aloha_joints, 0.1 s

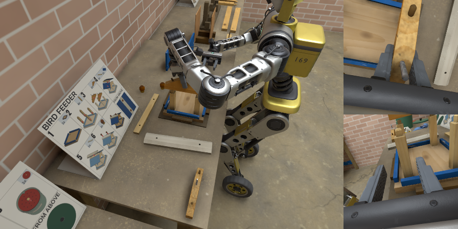R joints 16 43 -45 107 -48 51 -92, 323 -14 109, -9 100 -1, 100 9 0, 48. L joints 89 62 -80 109 -75 108 -124, 361 275 197, -26 -2 -96, -9 100 0, 24. Torso joints 380. Base. Camera 135 1004 794, 26 -64 -72, -93 -37 0
[1.547, 1.078, -1.390, 1.901, -1.307, 1.884, -2.172, 0.21, 0.284, 0.743, -0.787, 1.873, -0.834, 0.890, -1.612, 0.44, 0.380, 0.000, 0.000, 0.000]

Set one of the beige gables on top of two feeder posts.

[1.545, 1.084, -1.389, 1.911, -1.314, 1.880, -2.171, 0.00, 0.284, 0.743, -0.787, 1.874, -0.834, 0.890, -1.613, 0.44, 0.380, 0.000, 0.000, 0.000]
